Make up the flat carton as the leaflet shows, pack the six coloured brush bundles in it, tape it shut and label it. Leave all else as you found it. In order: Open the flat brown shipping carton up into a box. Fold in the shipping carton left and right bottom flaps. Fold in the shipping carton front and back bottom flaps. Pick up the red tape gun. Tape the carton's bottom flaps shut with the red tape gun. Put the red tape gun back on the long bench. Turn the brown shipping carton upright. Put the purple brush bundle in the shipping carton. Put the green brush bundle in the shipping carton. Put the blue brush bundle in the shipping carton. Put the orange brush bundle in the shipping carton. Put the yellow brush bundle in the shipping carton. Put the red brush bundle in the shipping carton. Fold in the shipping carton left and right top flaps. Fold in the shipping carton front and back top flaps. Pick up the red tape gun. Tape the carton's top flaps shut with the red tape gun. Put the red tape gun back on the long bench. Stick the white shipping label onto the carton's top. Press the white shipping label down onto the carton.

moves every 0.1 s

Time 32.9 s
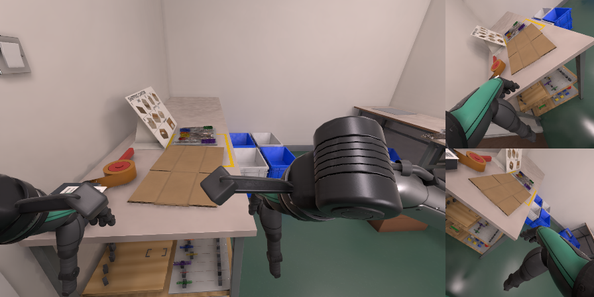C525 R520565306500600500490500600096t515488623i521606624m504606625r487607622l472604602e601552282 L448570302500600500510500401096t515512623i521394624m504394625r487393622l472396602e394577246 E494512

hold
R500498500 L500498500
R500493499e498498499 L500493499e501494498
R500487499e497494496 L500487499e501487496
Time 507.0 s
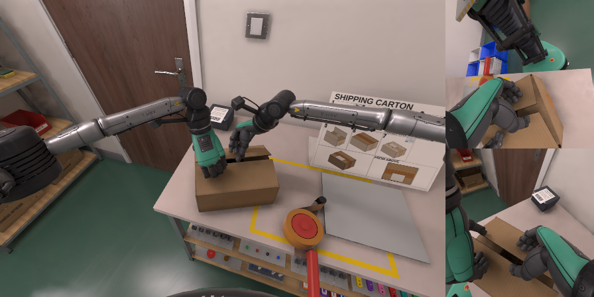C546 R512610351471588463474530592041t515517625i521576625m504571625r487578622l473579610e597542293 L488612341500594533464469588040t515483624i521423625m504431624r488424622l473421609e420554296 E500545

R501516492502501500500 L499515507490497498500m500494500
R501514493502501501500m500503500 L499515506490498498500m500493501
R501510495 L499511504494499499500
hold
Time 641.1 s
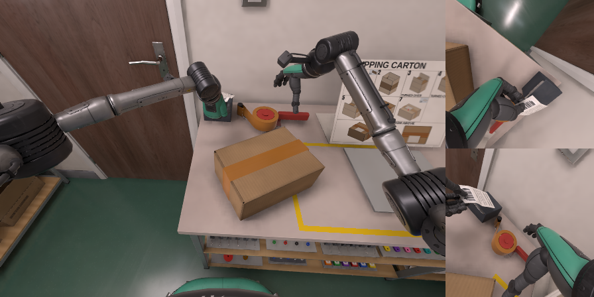C549 R553585380499600501481498598096t515473615i521618617m504620617r487619614l472616593e587570284 L497591388529529591509404528000t515454623i521443625m505441626r488445622l472444609e426548298 E500545

R507492486500497500500i500486508m500488508r500488508l500490508 L505487481497511501500
R506492487500497500500i500486507m500487507r500487506l500489508 L506489482497511501500
R505494487500497500500t500503502m500488505r500488504l501490507 L506490482497511501500
R504494487500497500500t500503502i500489502m500488502r500488502l501491506 L507491482497511501500
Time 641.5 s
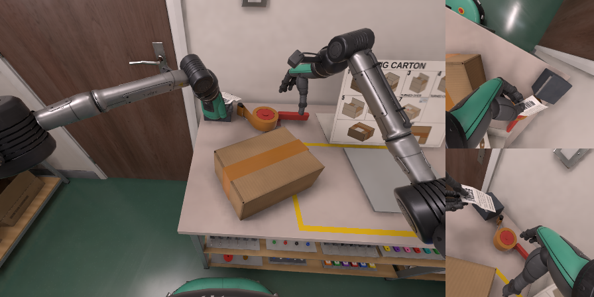C549 R555582375499600502477498597096t515481619i521603625m504605625r487604621l472603603e591571281 L500587381543534584515406530000t515454623i521443625m505441626r488445622l472444609e421545297 E500545

R504495487500497500500t500506504i500490501m500489501r500489500l501492504 L508491482497511501500
R502496487500497500500t500508504i500489500m500488500r500488500l500493504 L508492481497511501500
R502497487500497500500t500511504i500489500m500488500r500488500l500491504 L509493480496511501500
R500497487500497500500t500513503i500489500m500489500r500487500l500489502 L510494479497511501500
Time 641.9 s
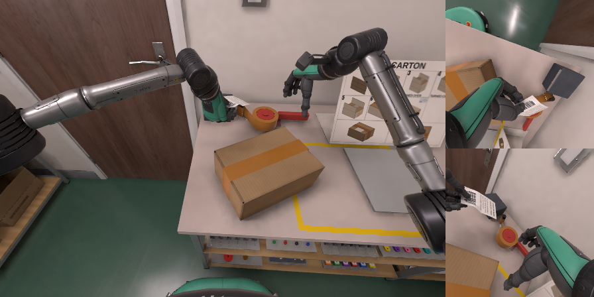C549 R556580369499600502473497596083t515490624i521588626m504590625r487589622l472592608e594572278 L504584372555538574521408532000t515454623i521443625m505441626r488445622l472444609e418544296 E500545

R499499486499496500500t500510501i500489500m500488500r500488500l500490502 L510494479497510501500
R498500486500496499500t500510500i500489500m500488500r500488500l500489500 L512495477497510501500
R497500485500497500500t500510500i500489500m500488500r500488500l500489500 L514495475497510501500
R496500485500497500500t500511500i500489500m500489500r500495500l500489500 L515496474497510501500
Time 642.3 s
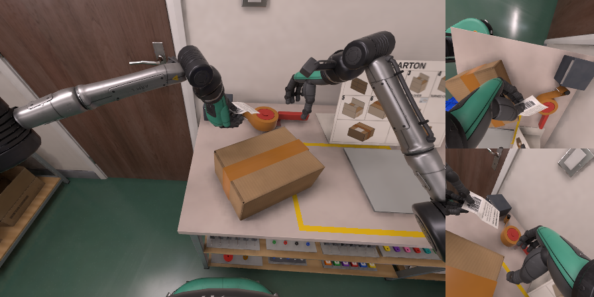C549 R555580363499600503468497595056t515504625i521575626m504575626r487574622l473577609e597574275 L510582362564542564527409532000t515454623i521443625m505441626r488445622l472444609e417543296 E500545

R495501485500497500500t500511500i500494500m500495500r500495500l500495500 L516497474497510501500
R494501486500497500500t500511500i500496500m500496500r500497500l500497500 L516498475497510501500
R494500486499497500500t500511500 L515498477497510501500
R494500487499496500500t500512500 L513498480497509501500e503496502
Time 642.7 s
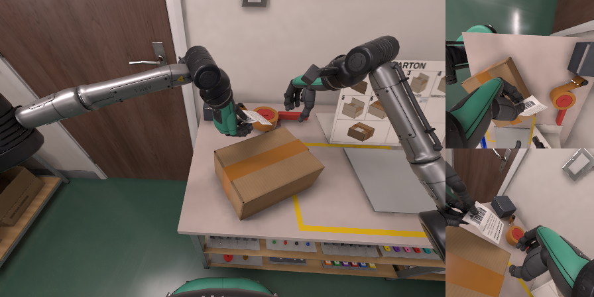C549 R553580358499600502464498593037t515517625i521569626m504570626r487570622l473572609e598575272 L517582351572545553533411532000t515454623i521443625m505441626r488445622l472444609e418543297 E500545

R493500488500496500500t501510499i500495499m500496499 L511498482497509501500
R493501489t500502500i501500500m500499500 L508499484498508500500
R493501490500498500500t500504499i500499499m500499499 L505500487498507500500
R492503491t500501500i500503500m500502500 L503502489499505500500
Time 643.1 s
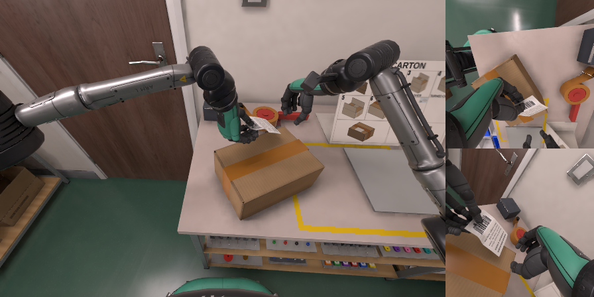C549 R550581353499600503460497592029t515524624i521568625m504568625r487570622l473572609e599576270 L520581345577547543537412530000t515454623i521443625m505441626r488445622l472444609e419542297 E500545

R491506492t500501500 L502503490499503500500
R490507493500499500500 L502506491499503501500
R490508494 L502507493499503501500
R489509495500499500500 L502507495499503500500
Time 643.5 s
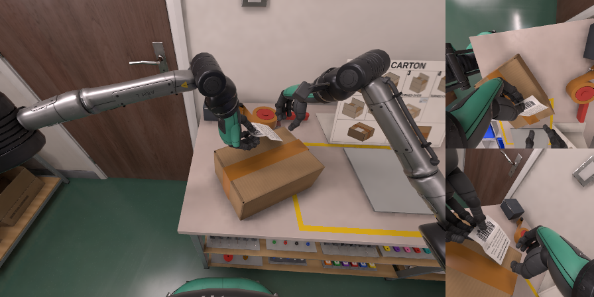C549 R546584350499600503459497591030t515524624i521569625m504570625r487570622l473572609e599578268 L521584341578548539539413530000t515454623i521443625m505441626r488445622l472444609e418543297 E500545

R490509496500499500500 L501507496499502500500
R494505497500499500500
L500502499
hold
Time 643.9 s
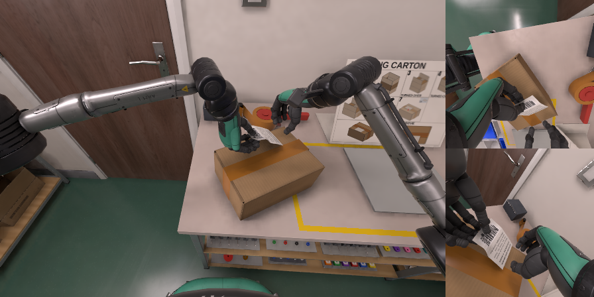C549 R544586349499600503458497591030t515524624i521569625m504570625r487570622l473572609e598579267 L521586341579549538539413530000t515454623i521443625m505441626r488445622l472444609e419544296 E500545

R500500500
hold
L500502500
L500505500501501500500
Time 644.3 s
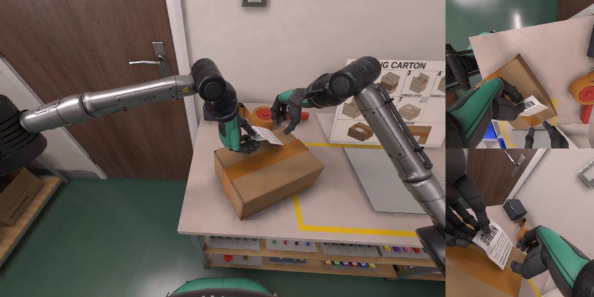C549 R543586349499600502458497591030t515524624i521569625m504570625r487570622l473572609e598579267 L521586341579549538539413530000t515454623i521443625m505441626r488445622l472444609e419544296 E500545

L500507500
L500507500
L500506499501500500500
L500505499
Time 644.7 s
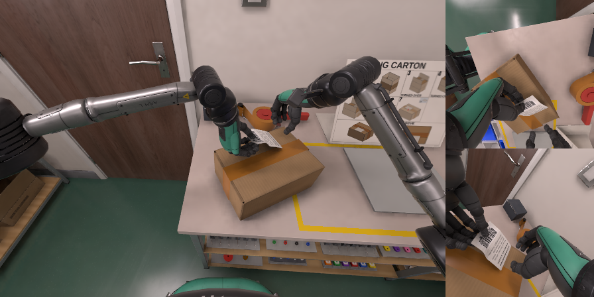C549 R543586349499600502458497591030t515524624i521569625m504570625r487570622l473572609e598579267 L521589340579548538540413528000t515454623i521443625m505441626r488445622l472444609e418546296 E500545

L499504499
L499504500
L499504499
L499504499
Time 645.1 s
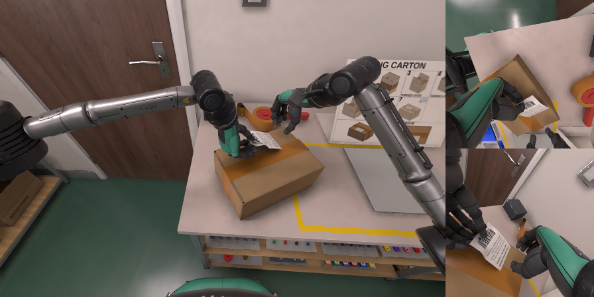C549 R543586349499600502458497591030t515524624i521569625m504570625r487570622l473572609e598579267 L521591340579548538540413528000t515454623i521443625m505441626r488445622l472444609e418546296 E500545

L498503499
L498502499
hold
hold
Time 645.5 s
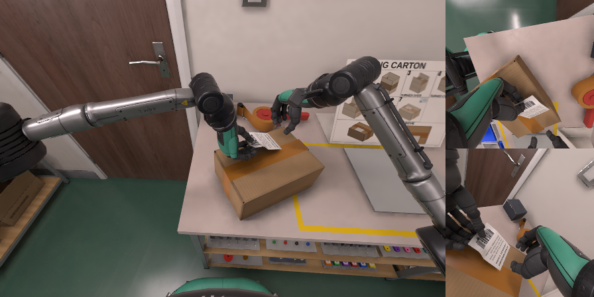C549 R543586349499600502458497591030t515524624i521569625m504570625r487570622l473572609e598579267 L520592340579548538540413528000t515454623i521443625m505441626r488445622l472444609e417547295 E500545

L500500500
hold
R500501500
R497506499
R495511499
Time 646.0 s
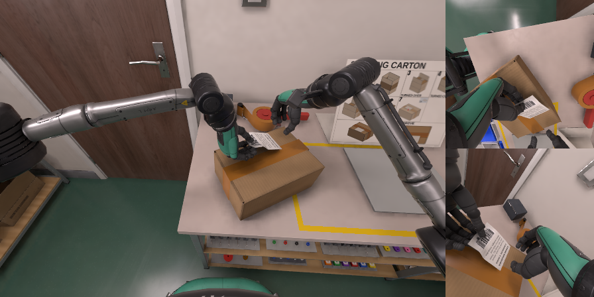C549 R543587349499600502458497591030t515524624i521569625m504570625r487570622l473572609e598580267 L520592340579548538540413528000t515454623i521443625m505441626r488445622l472444609e417547295 E500545

R492514499
R492514499
R492514499
R493514498
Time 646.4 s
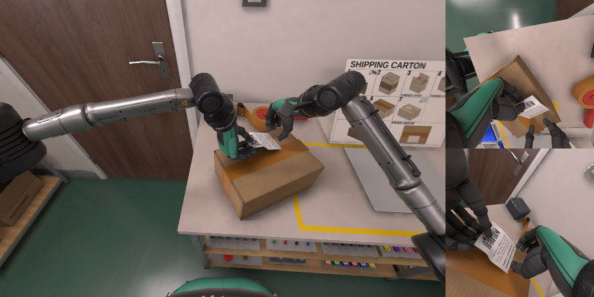C549 R540593349499600502458498591030t515524624i521569625m504570625r487570622l473572609e597582265 L520592340579548538540413528000t515454623i521443625m505441626r488445622l472444609e417547295 E500545

R495513498
R497511499
R498509499
R499507499
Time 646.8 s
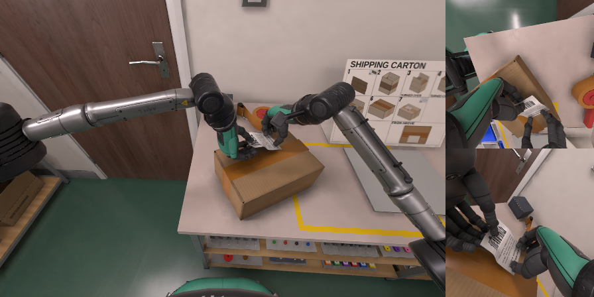C549 R538598349499600502458497591030t515524624i521569625m504570625r487570622l473572609e596583264 L520592340579548538540413528000t515454623i521443625m505441626r488445622l472444609e417547295 E500545

R499505500 L500500500
R500504500 L500501500
R500504500
R500504500 L500501500
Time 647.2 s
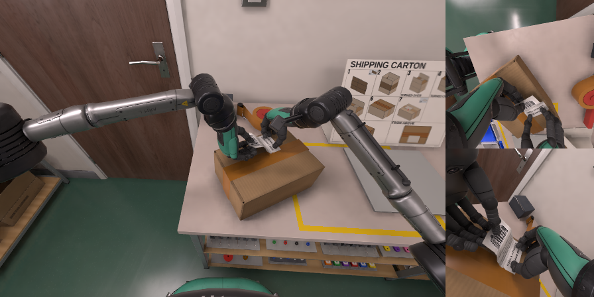C549 R538600349499600503458497591030t515524624i521569625m504570625r487570622l473572609e596584263 L520592340579548538540413528000t515454623i521443625m505441626r488445622l472444609e417547295 E500545

R500504500 L500501500
R500505499t499500500 L499502500
hold
L500500500
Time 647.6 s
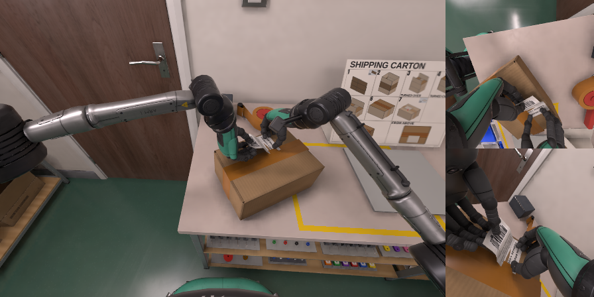C549 R538600349499600503458497591029t515525624i521569625m504570625r487570622l473572609e596584263 L520593340579548538540413528000t515454623i521444625m505441626r488445622l472444609e417547296 E500545

hold
hold
Lt500501500i500504499m500501500r500498500l500498500
Rt500499501 L500499501t499500500i500500501m500501500r500499500l500499500
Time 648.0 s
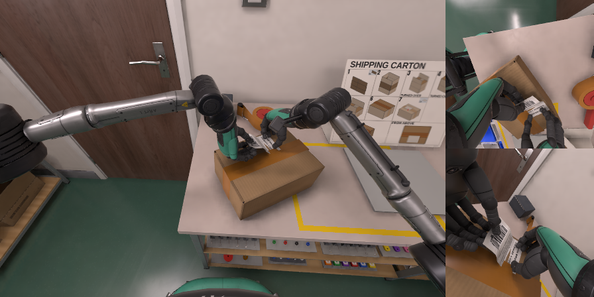C549 R538600349499600502458497591029t515525624i521569625m504570625r487570622l473572609e596584263 L520593340579548538540413528000t515454623i521444625m505441626r488445622l472444609e417547296 E500545

L500498501t500501500i500499500m500499500
Lt500501500i500497500m500498500r500499500l500499500
L499499500t500502500i500497500m500497500r500498500l500498500
L497500499t500503500i500496500m500497500r500497500l500497500
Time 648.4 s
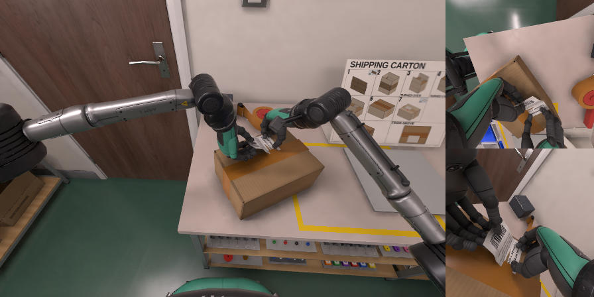C549 R538600349499600502458497591029t515525624i521569625m504570625r487570622l473572609e596584263 L520592340579548538540413528001t515456623i521442625m505439626r488443622l472442609e417547296 E500545

L494500499t500510501i500493500m500495500r500493500l500493500
L493499498t500510501i500493499m499496499l500493500
R500505500t499498500 L491497497t500509501i500495499m499497498r500496500
L490496496
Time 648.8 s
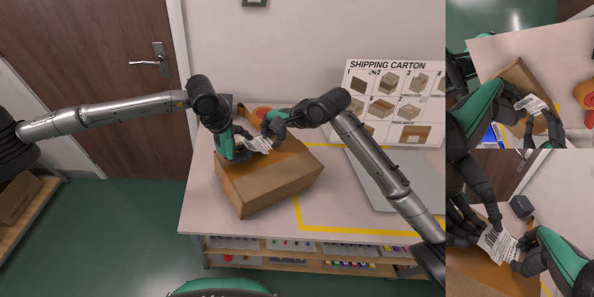C549 R538600349499600502458497591029t517526624i521569625m504570625r487570622l473572609e596584263 L518592339579548538540412528018t515466624i521433625m504432626r488436622l472435610e415547294 E500545

Rt496497500 L489497496t500503500i500501500m499501498
L488497496m500503498
L486497495i500503500
Rt495496501 L485497494i500503500m500504499
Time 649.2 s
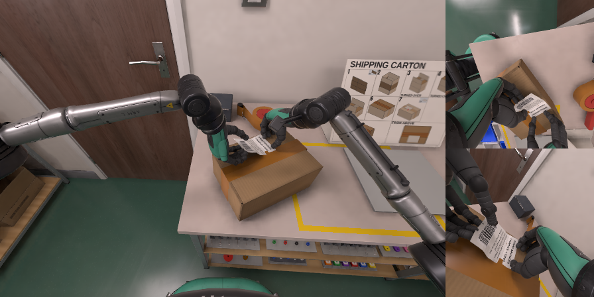C549 R538600349499600502458497591029t518526624i521569625m504570625r487570622l473572609e596584263 L514591337579548538539412528021t515469624i521433626m504432625r488436622l472434610e411547292 E500545

Rt494496501 L484497494i500503500
Rt494496501 L483496494i500503499m500504499
L483494495m500502500
L484492495i500502500
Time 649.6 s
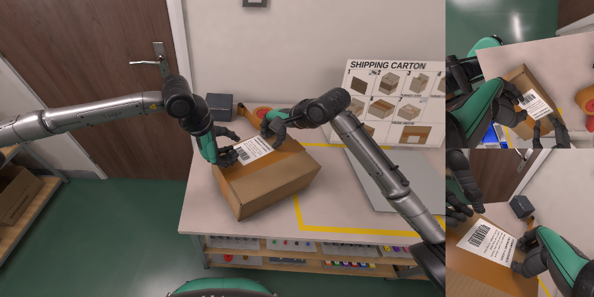C549 R538600349499600502458497591030t514525625i521569625m504570625r487570622l473572609e596584263 L507589335579548538539412528018t515469624i521436625m504436624r488436622l472434610e405546289 E500545

L483489496m500501501
L482488496
L488492498
Rt498497500
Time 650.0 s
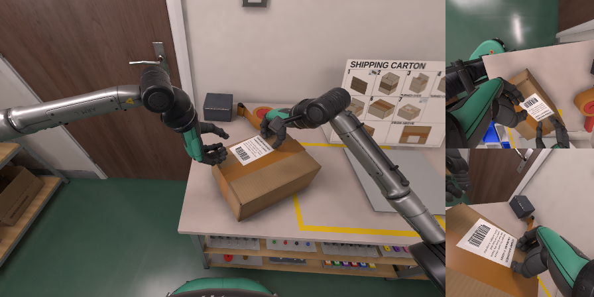C549 R538600349499600502458497591030t514525625i521569625m504570625r487570622l473572609e596584263 L500585333579548538540412528017t515469624i521437625m504437625r488436622l472434610e399543285 E500545

hold
hold
hold
L500500500
R501502500
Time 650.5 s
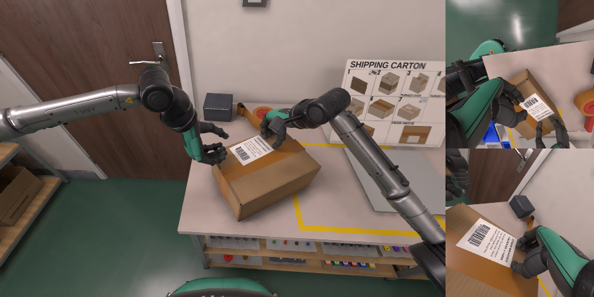C549 R538600349499600502458497591030t515525624i521569625m504570625r487570622l473572609e596584263 L500585333579548538540413528017t515469624i521437625m504437625r488436622l472434610e399543285 E500545

R501498500
R501494500
R500491500t500499500
R497492499500499500500t502501500
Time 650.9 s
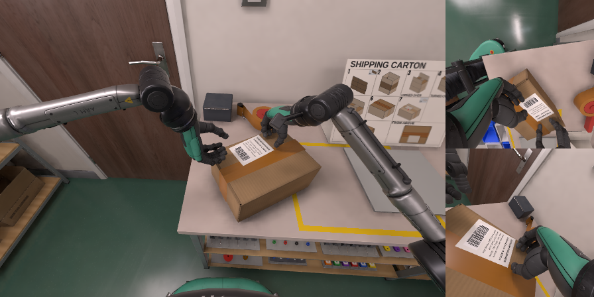C549 R538598348499600502458497591032t513522625i521569625m504570625r487570622l473572609e596584263 L500585333579548538540413528017t515469624i521437625m504437625r488436622l472434610e399543284 E500545

R493495497500498500500t502502500
R489496495500496500500
R484497494500496500500
R481498493500496500500
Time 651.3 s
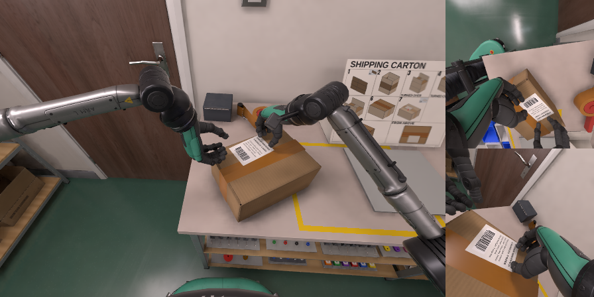C549 R533597346499600502454498589030t515524625i521569625m504570625r487570622l473572609e595584265 L500585333579548538540413528017t515469624i521437625m504437625r488436622l472434610e399543285 E500545

R481499492500497500500
R483500492500497500500
R483501492
R485503493500498500500
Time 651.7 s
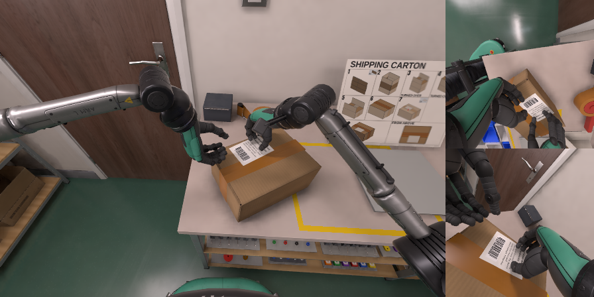C549 R525597343499600502450498587030t515524625i521569625m504570625r487570622l473572609e592585266 L500585333579548538540413528017t515469624i521437625m504437625r488436622l472434610e399543285 E500545

R488503494500498500500
R492504496500498500500
R496504498
R499504500
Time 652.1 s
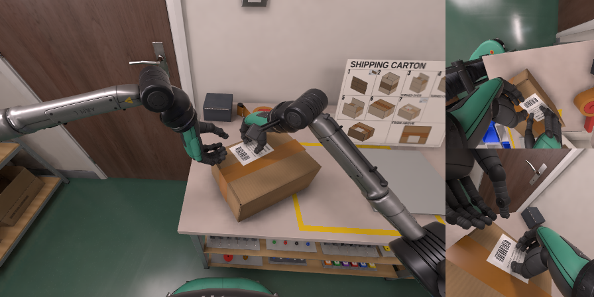C549 R523599342499600502449498586030t515524625i521569625m504570625r487570622l473572609e590586266 L500585333579548538540413528017t515469624i521437625m504437625r488436622l472434610e399543285 E500545

R500504500
R500504500
R500503500
R500502500
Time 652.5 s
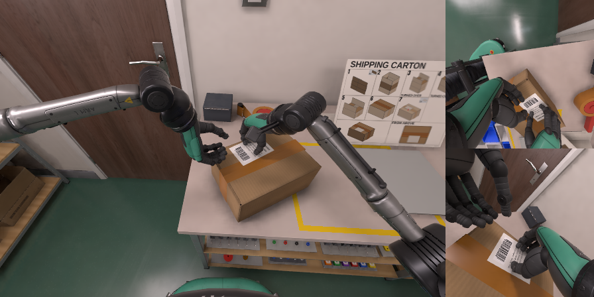C549 R523600342499600502449498586030t515524625i521569625m504570625r487570622l473572609e590586265 L500585333579548538540413528017t515469624i521437625m504437625r488436622l472434610e399543285 E500545

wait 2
R500501499
hold
R501501500t501500500
R502501501500501500500
R503501501500502500500
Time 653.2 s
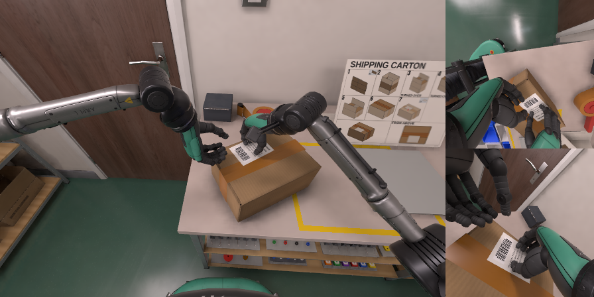C549 R523600342499600502449498586030t516525624i521569625m504570625r487570622l473572609e591586265 L500585333579548538540413528017t515469624i521437625m504437625r488436622l472434610e399543285 E500545

R503501501500502500500
R503501501500502500500
R503501502
R502501501501501500500t498499500
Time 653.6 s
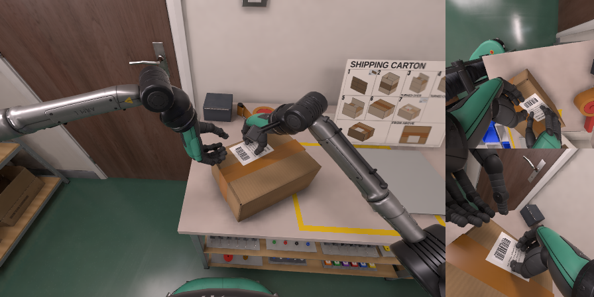C549 R524600343499600502451498587029t517525624i521569625m504570625r487570622l473572609e591586265 L500585333579548538540413528017t515469624i521437625m504437625r488436622l472434610e399543285 E500545

hold
Rt497499500
R501501501500500500500
Rt497499500 L499499500
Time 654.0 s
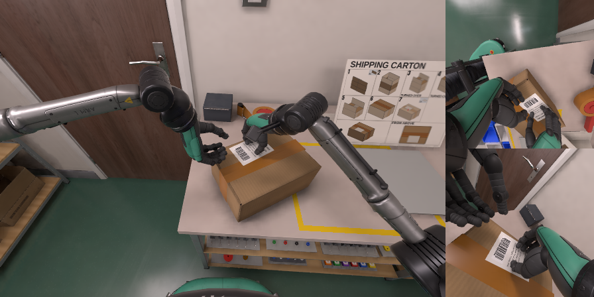C549 R524600343499600502452498588029t516525624i521569625m504570625r487570622l473572609e591586265 L500585333579548538540413528017t515469624i521437625m504437625r488436622l472434610e399543285 E500545

R501502500t497499500 L493496497500497500500
R500503500t497499500 L486493495500494500500
R500504500 L482492493500493500500
R501504500 L481492492500493501500
